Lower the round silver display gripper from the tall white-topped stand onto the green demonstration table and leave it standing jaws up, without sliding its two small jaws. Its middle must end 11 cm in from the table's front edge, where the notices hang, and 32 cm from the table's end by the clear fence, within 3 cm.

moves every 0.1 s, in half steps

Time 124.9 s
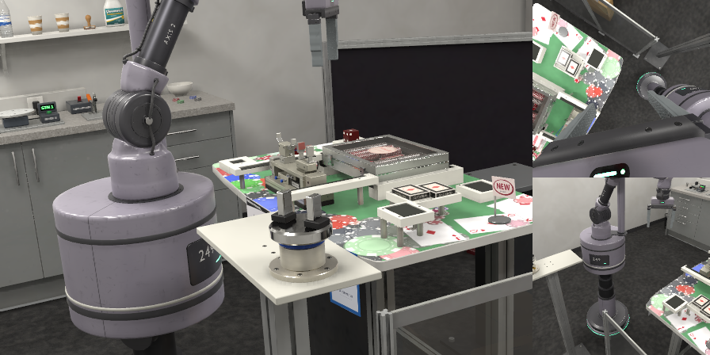C515 R532552696500600500463500407110e464489654

hold
R498500492
R497502480
R493502460
R491504442
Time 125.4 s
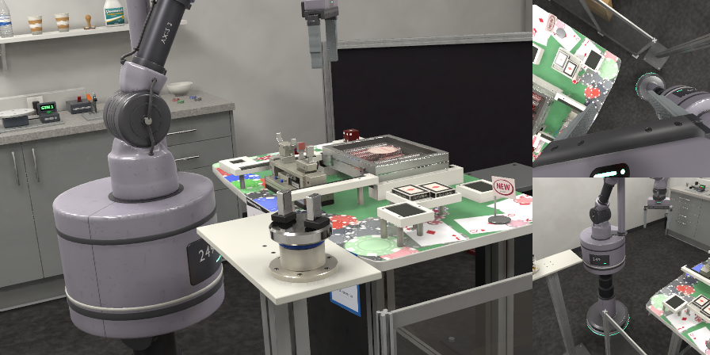C515 R532552691500600500463500407110e462487652

R488506425498502499500
R486506409497506497500
R483506399497506495500
R484506395495506495500
R484506395495506495500
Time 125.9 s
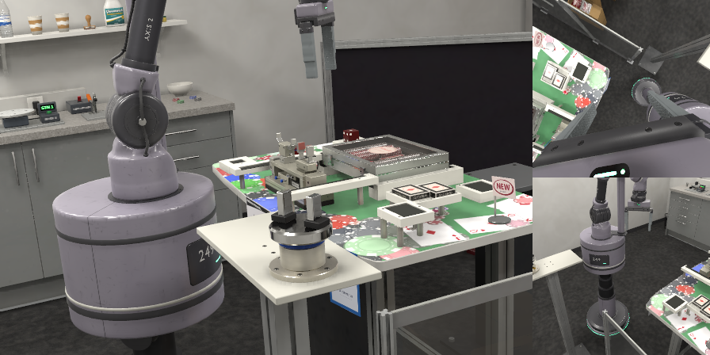C515 R527554664504600499458501409110e450481640

R484506396495506495500
R484506395493508496500
R483506393493508496500
R484508395495506495500
R484508395495506495500
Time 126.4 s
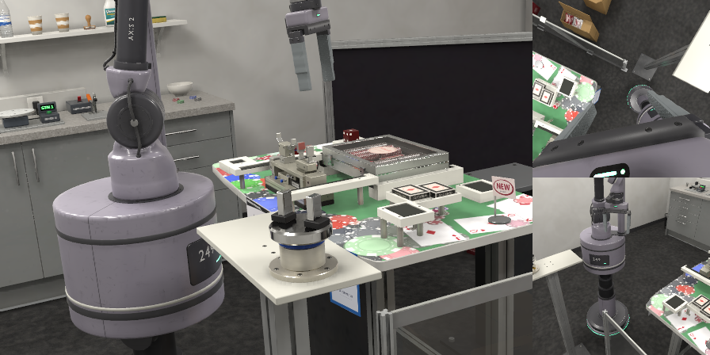C515 R523557636509599496453501412110e439479633

R484506395493506496500
R484506395493508496500
R484506395493508496500
R484506395492506494500
R486508394492506494500
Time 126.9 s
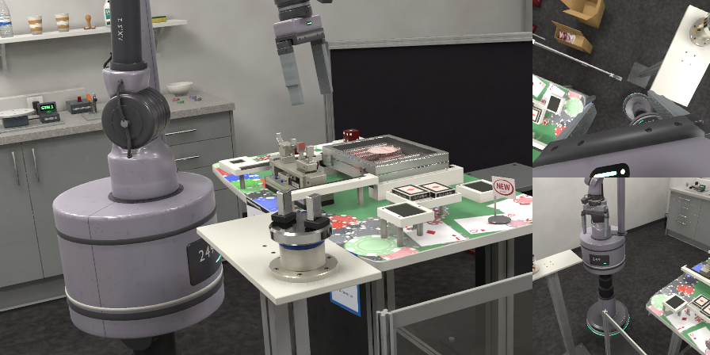C515 R519559607514599492448500414110e433478632

R486506394493508496500
R485506392493508496500
R483506393495508495500
R482508395495506495500
R484508395492506494500
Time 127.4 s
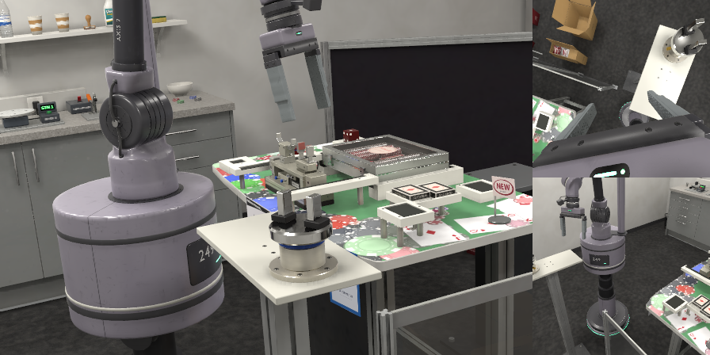C515 R514561579518598488443501418110e435478629

R485506392492508494500
R485506392493508496500
R485508392493508496500
R483508393493506496500
R484508395495506495500
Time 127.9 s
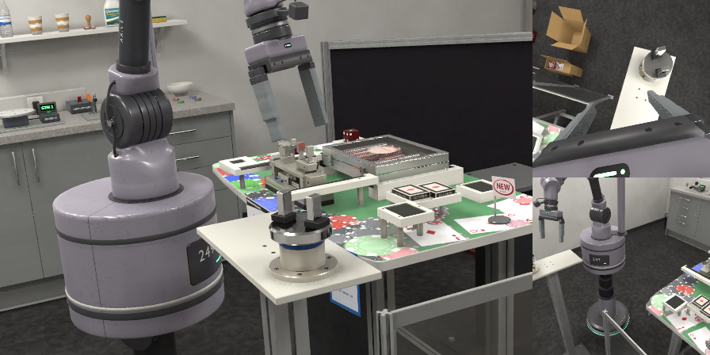C515 R510563550522596483438500421110e441480620

R485512392495506495500
R486518394495504497500
R486524396495504497500
R489530406
R490534418
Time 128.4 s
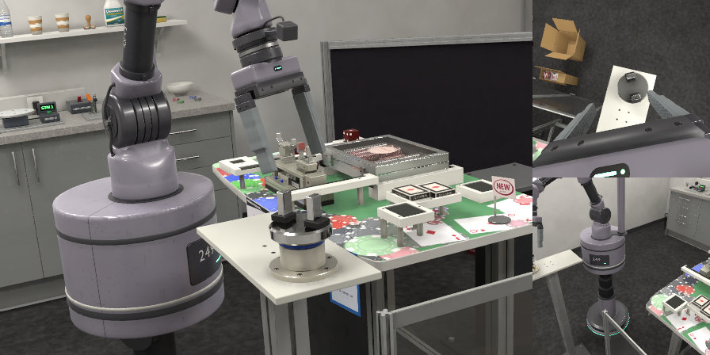C515 R507569524524595481436501423110e448485604

R495536437
R499534459
R502530477
R503526487
R500516494
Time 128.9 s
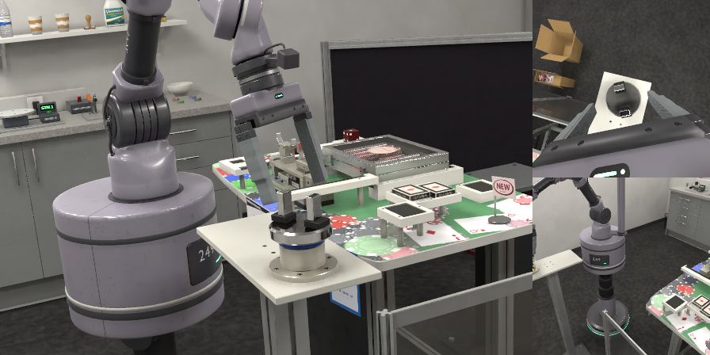C515 R506577515524595481436500423110e451490595

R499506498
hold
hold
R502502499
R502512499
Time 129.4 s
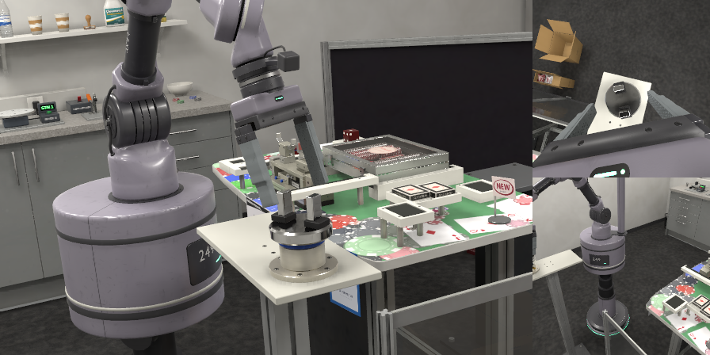C515 R506578515524595480436500423110e451490595

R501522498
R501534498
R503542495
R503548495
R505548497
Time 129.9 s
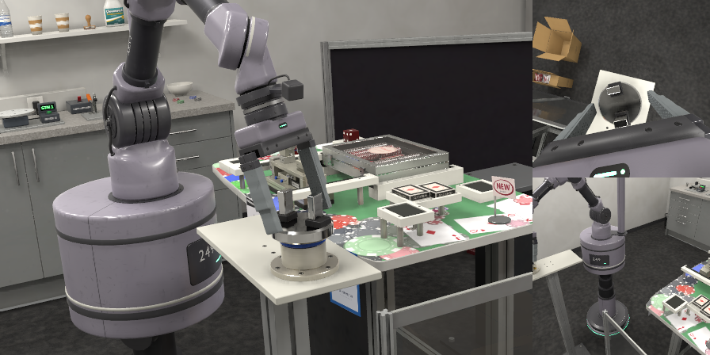C515 R507588515524595481436500423110e453492591

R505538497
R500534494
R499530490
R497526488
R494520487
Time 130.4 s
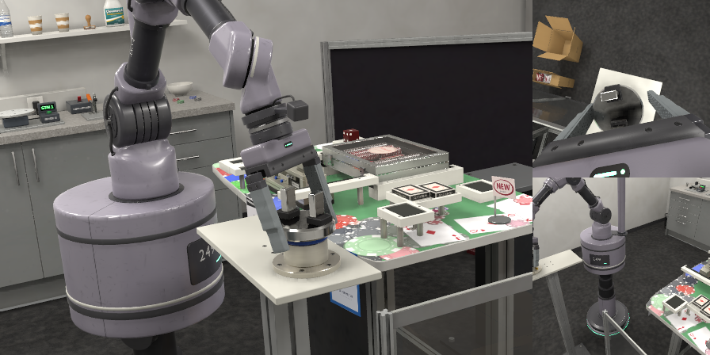C515 R509595515525595481436502423110e455495589

hold
hold
hold
R497506495
R499508502
R502508508
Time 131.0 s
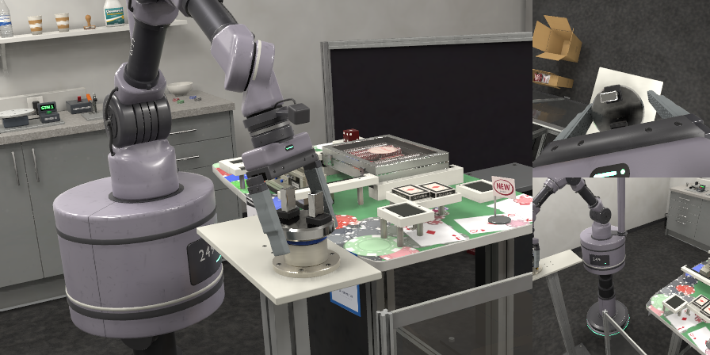C515 R509596515524595481436501423110e455495589

R503506512
hold
hold
R500500500
hold
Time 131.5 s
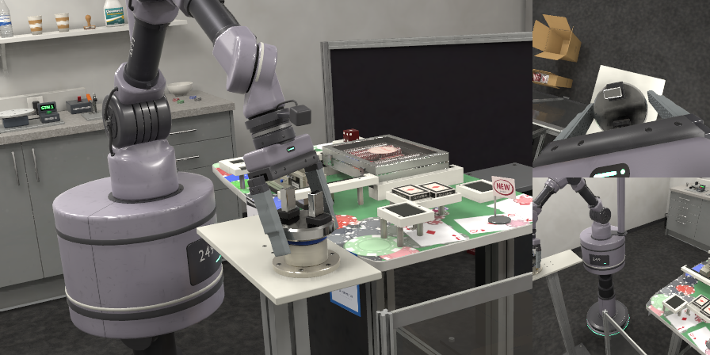C515 R509597517524595480436500423110e456494590

R501500502500500500472
R500500500
hold
hold
hold
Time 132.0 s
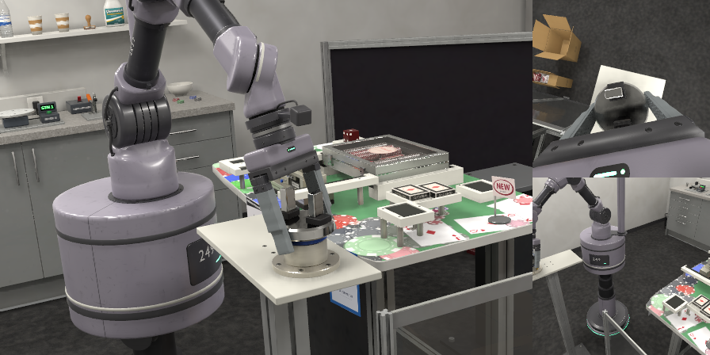C515 R509597517524595480436500423094e456494590

hold
R500498500
R500494500
R500484500
R500468500
R498454501
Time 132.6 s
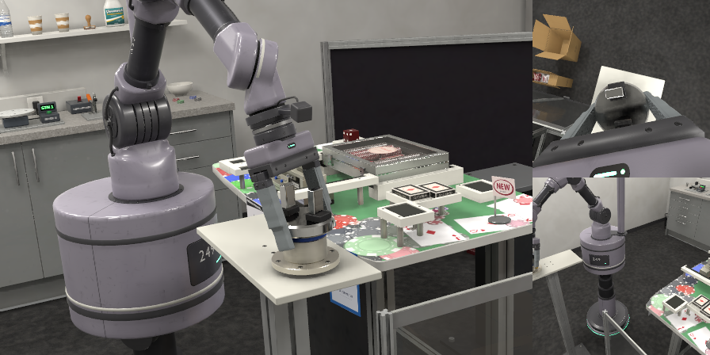C515 R510594517524595480436500423094e455494591

R499448502
R500456500
R500474500
R500488500
hold
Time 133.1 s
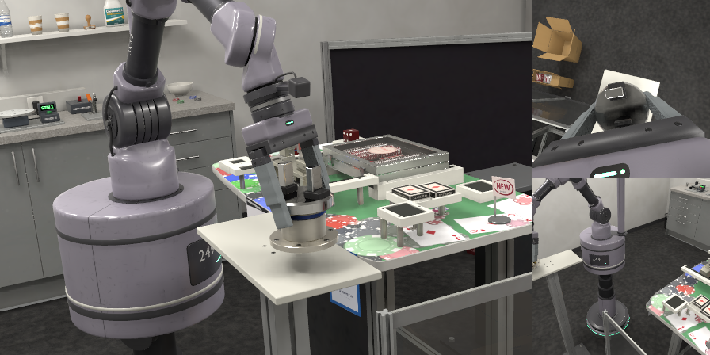C515 R510587517524595480436500423094e454492593

hold
R499494513
R501494527
R505492542500498500500
R507492558501496502500
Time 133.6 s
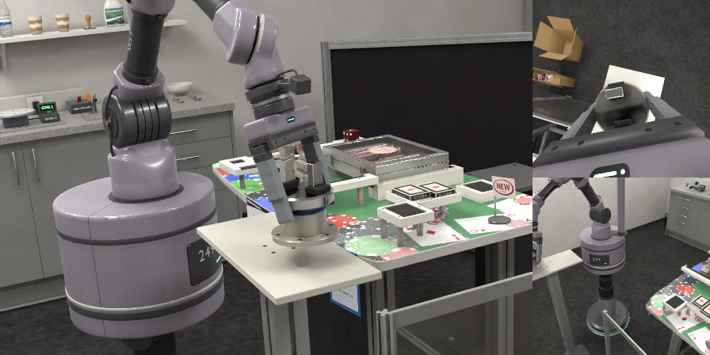C515 R510587523524595480436500423094e453490596

R508492576501494502500
R510494591502490499500
R511492601502484499500
R512492605502480499500
R513494608502478499500
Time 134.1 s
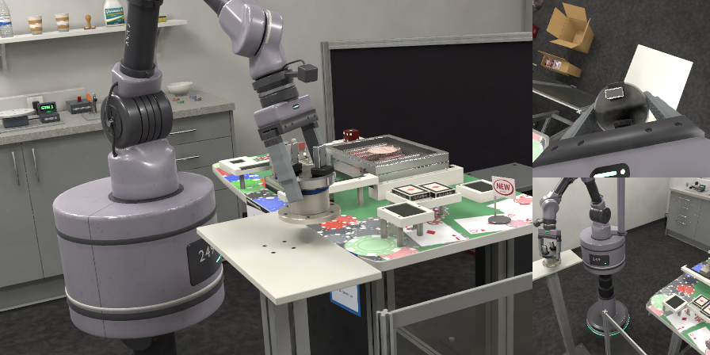C515 R513586546526595482445499416094e449483610

R513494608502478501500
R513494608502478501500
R515494608502476499500
R513496608502476499500
R513500608502476499500
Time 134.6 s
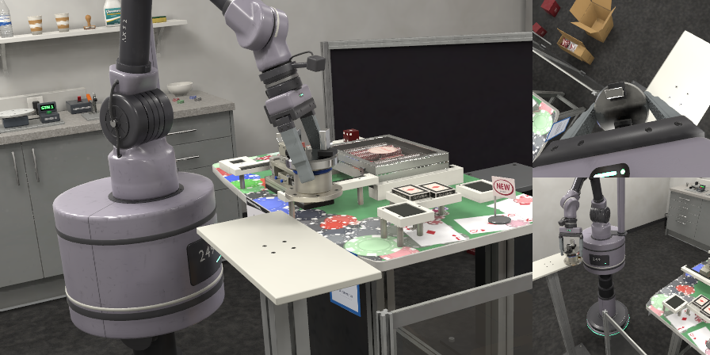C515 R518586578529595489466499406094e442480623

R513504608502476499500
R513506608502476501500
R513508608502476501500
R512512607502476499500
R512516607502476499500
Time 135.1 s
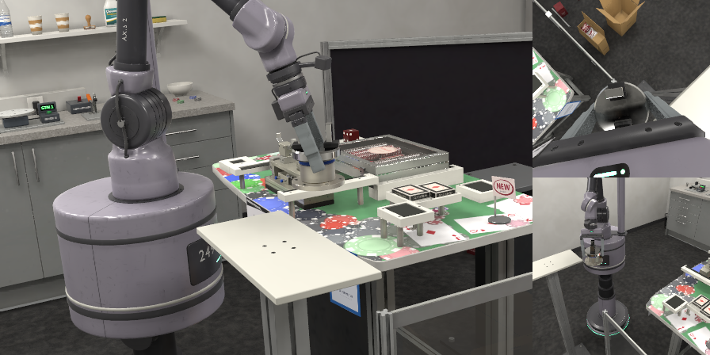C515 R521590604531595494485499401094e439479629

R512518607504476501500
R512520605504476501500
R512522605502476499500
R510524605502476499500
R510524605502476499500
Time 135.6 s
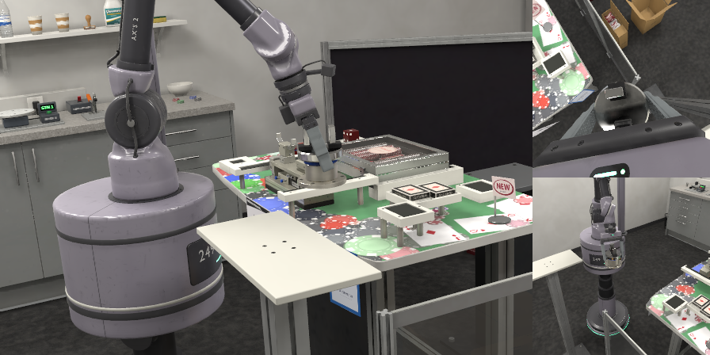C515 R525598636531595502509499400094e444479632

R511522603502476499500
R511522603502476501500
R512522605502476501500
R512522605502476499500
R512522605502476499500
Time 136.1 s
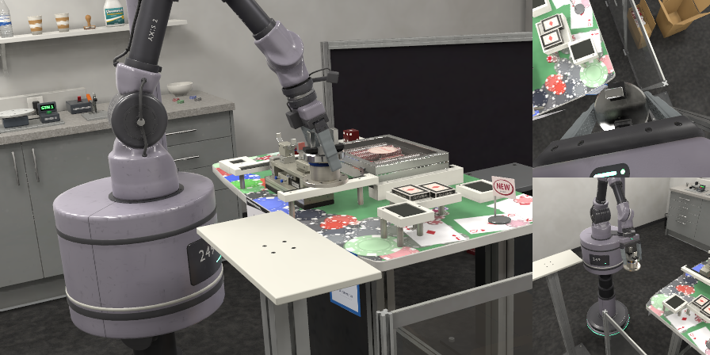C515 R528606664529595509530499405094e454482640

R512524605502476499500
R512524605502476499500
R512522605502476499500
R511522603502476499500
R509522603502476499500
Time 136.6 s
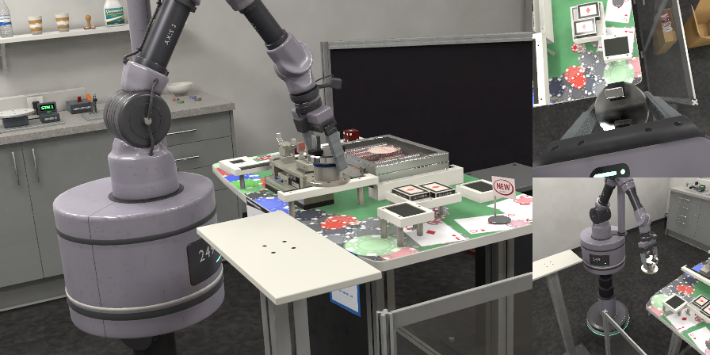C515 R531614692527595515550500414094e466489653

R511522603502476499500
R511522603502476499500
R512524605502478499500
R512524605502478499500
R511524603502478499500
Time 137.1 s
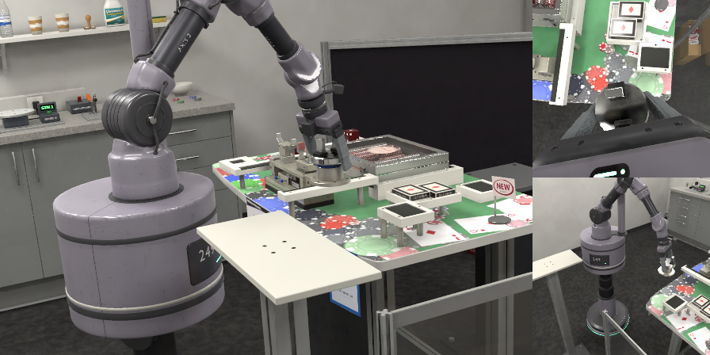C515 R535622720522595520567500426094e474500668

R513524600502480499500
R512528598502484499500
R512536596501490498500
R512546592501494498500
R510556584
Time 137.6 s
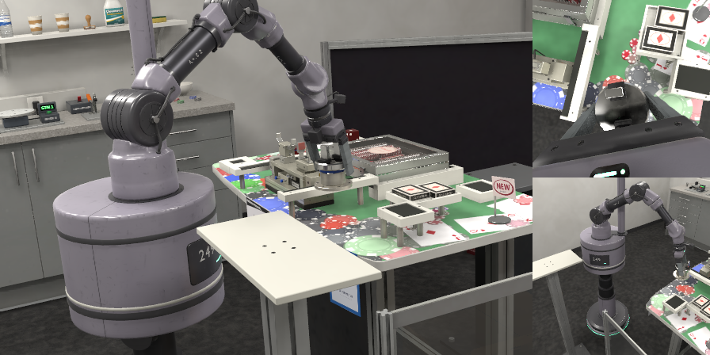C515 R538633746520595522575500433094e480517684

R508564568
R506568554
R505564534
R503554518
R500538506
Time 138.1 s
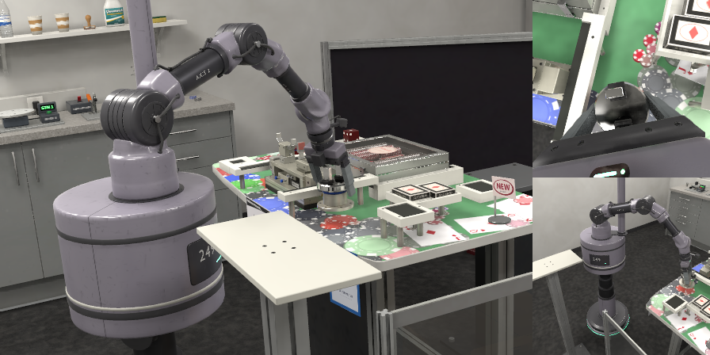C515 R539651757520595523575500434094e483537694

R500524500
R499510498
hold
hold
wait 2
R500506500
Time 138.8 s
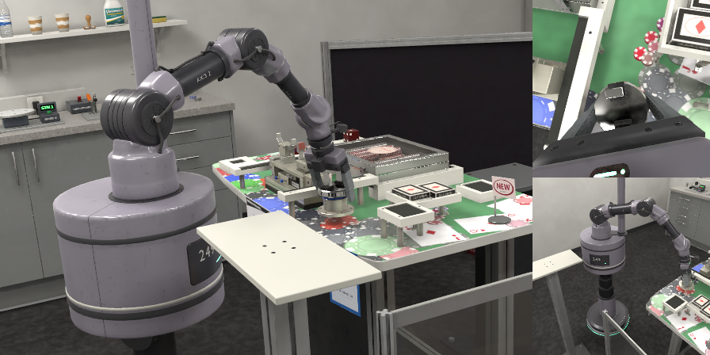C515 R539654757521595523575500434094e484540695

R499518498
R499522498
R499518498
R498514499
R498510501
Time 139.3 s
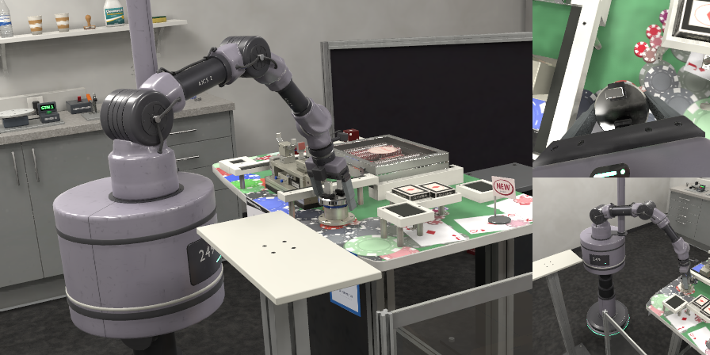C515 R539661757521595523575500434094e484545696

R498510499
R499508498
hold
R499508498
hold
hold
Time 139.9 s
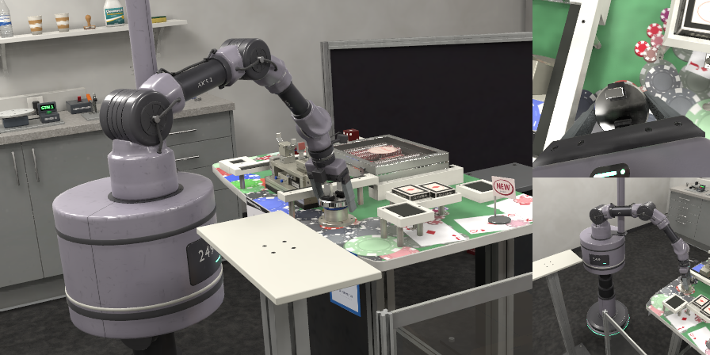C515 R539662757521595523575500433094e485546696

R499514498500500500516
hold
hold
hold
hold
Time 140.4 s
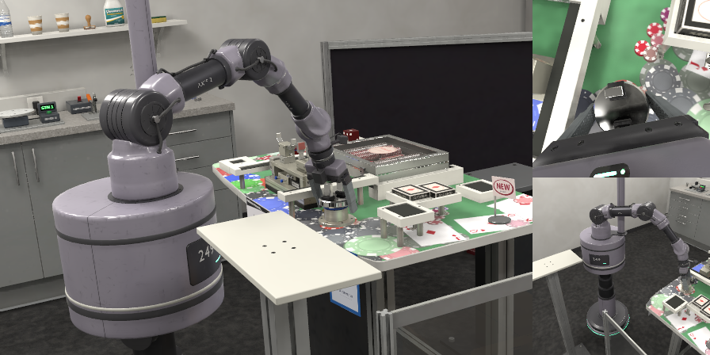C515 R539663757521595523575500433110e485547696

hold
R498494499
R497486497
R494476493
R491464490
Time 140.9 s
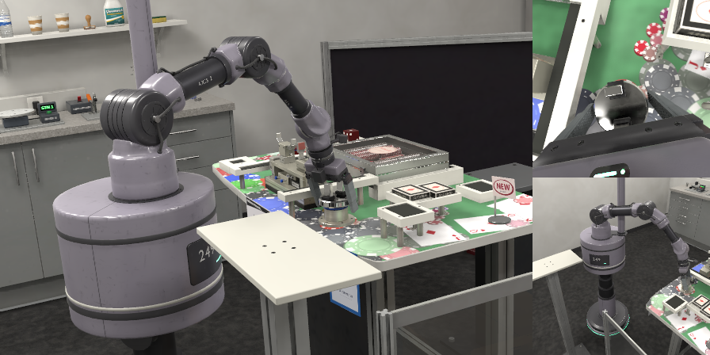C515 R539661757521595524575500433110e484544695

R488446487
R485430483
R483416482
R483408482
R485410483
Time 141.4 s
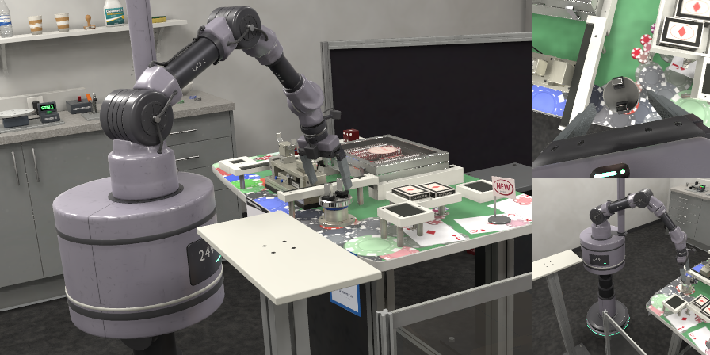C515 R535641752521595524575500434110e480525690

R488418487
R491434490
R494454493
R497474497
R499490498
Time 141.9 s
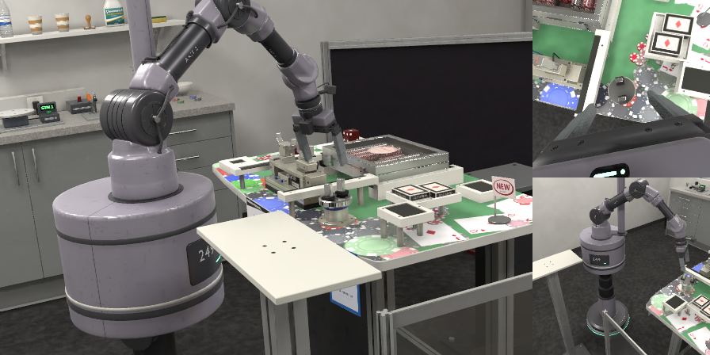C515 R532625750521595524575500434110e475514685

hold
hold
hold
hold
hold
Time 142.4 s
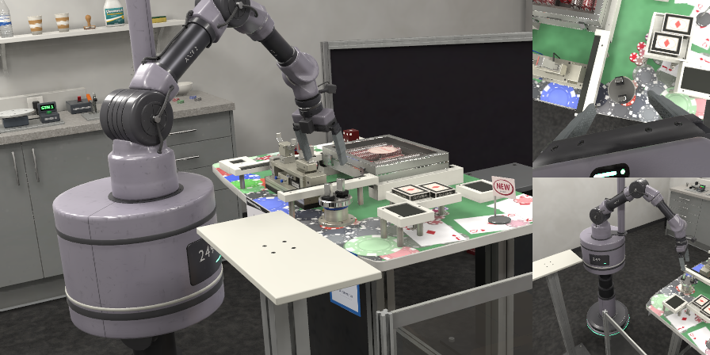C515 R532625750521595523575500433110e475514685

hold
hold
hold
hold
hold
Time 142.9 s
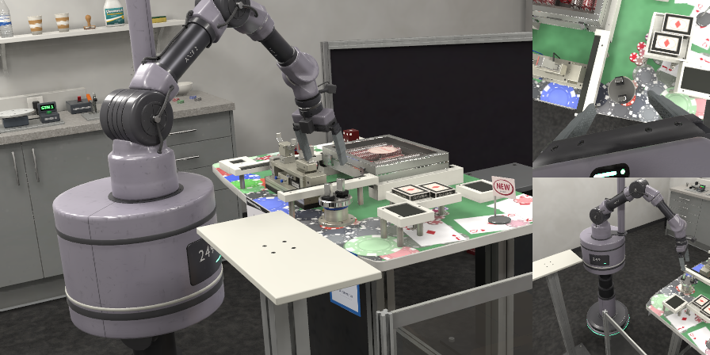C515 R532625750521595523575500433110e475514685

done
